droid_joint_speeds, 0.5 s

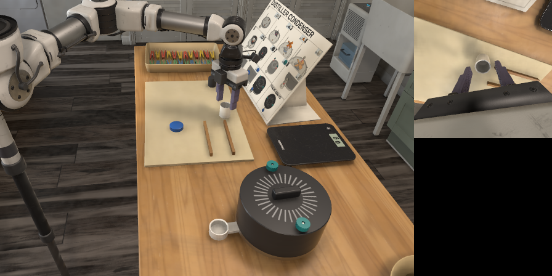R joints -69 93 93 87 87 87 130, 754 250 65, 0 -1 -100, 54 -84 0, 52. Torso joints 688. Base. Camera 560 -615 632, 12 77 -63, 99 -12 5

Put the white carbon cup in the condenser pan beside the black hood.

[0.01, -0.05, 0.05, 0.00, 0.04, -0.05, 0.00, 0.89, 0.000, 0.000, 0.000, 0.000]
